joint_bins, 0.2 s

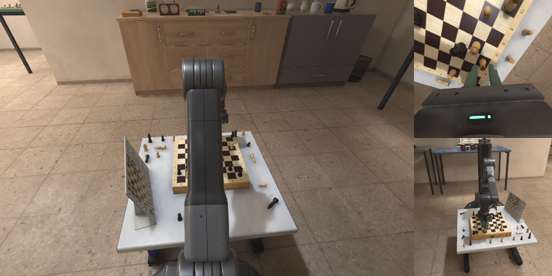R joints -2 55 54 0 71 57, 711 -39 497, 0 0 -100, 81 58 0, 25. Torso joints 20. Base. Camera -81 1 1075, 79 1 -61, 1 -100 0

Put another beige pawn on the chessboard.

122 128 116 128 140 149 59 128 128 128 128
